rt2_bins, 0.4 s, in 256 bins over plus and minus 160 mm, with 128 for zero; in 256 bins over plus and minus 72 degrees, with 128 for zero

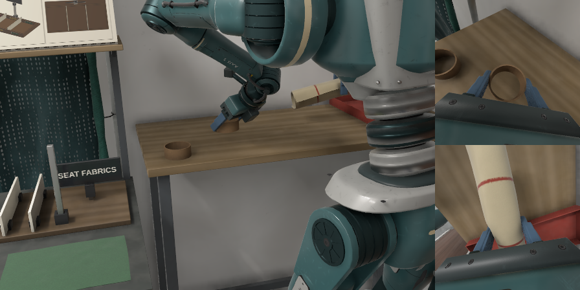R 499 -266 103, -1 0 -100, 95 -32 -1, 52. L 489 123 57, 70 25 -67, 35 -94 2, 69. Base. Camera -662 630 427, 87 -36 -33, -40 -92 -4

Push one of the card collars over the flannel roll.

0 128 128 128 128 128 128 156 147 99 149 99 151 132 102 128 128 128
